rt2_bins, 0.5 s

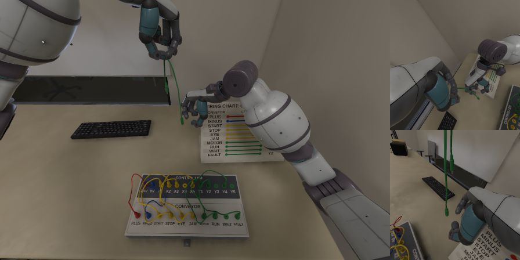R 653 20 247, -20 31 -93, 83 56 0, 12, tips 24 35 134, 26 82 136, 9 54 93. L 643 81 488, -1 0 -100, -82 58 0, 0, tips 24 -49 134, 28 -65 136, 9 -56 78. Base. Head 0 45. Camera 224 0 629, 71 0 -71, 0 -100 0

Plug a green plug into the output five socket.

0 128 128 128 128 128 128 228 128 128 128 128 128 128 128 128 128 128 128 128 128 128 128 255 128 128 128 128 128 128 128 128 128 127 128 128 128 128
